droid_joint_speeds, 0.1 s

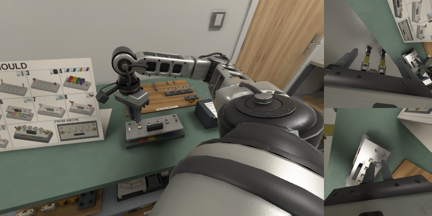R joints 70 66 -64 121 -93 101 -41, 369 -276 83, 0 0 -100, 100 5 0, 21. L joints 129 15 -102 76 -53 98 -120, 435 41 305, 0 0 -100, 0 -100 0, 110. Torso joints 383. Base. Head -53 40. Camera 91 -68 406, 46 -62 -64, -80 -60 0

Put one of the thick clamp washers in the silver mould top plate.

[-0.01, -0.28, -0.05, 0.01, -0.08, 0.01, 0.12, 0.92, 0.00, 0.00, 0.00, 0.00, 0.00, 0.00, 0.00, 0.00, 0.000, 0.000, 0.000, 0.00, 0.00, 0.00]
